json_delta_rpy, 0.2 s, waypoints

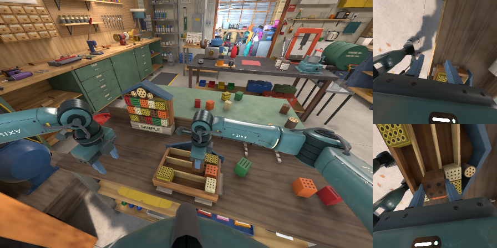R 433 -51 127, 5 -1 -100, 96 -26 5, 47. L 378 271 190, 0 0 -100, 96 -27 0, 52. Base. Head 0 40. Camera 115 0 587, 77 0 -64, 0 -100 0

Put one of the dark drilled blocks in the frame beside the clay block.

{"right": {"position": {"x": 0.0, "y": 0.0, "z": -4.0}, "rotation": {"roll": 0.1, "pitch": -0.1, "yaw": 0.0}, "grip": 0.34}, "left": {"position": {"x": 0.0, "y": 0.1, "z": 0.0}}, "base": {"forward": 0.1, "left": -0.1, "turn_left": 0.0}}
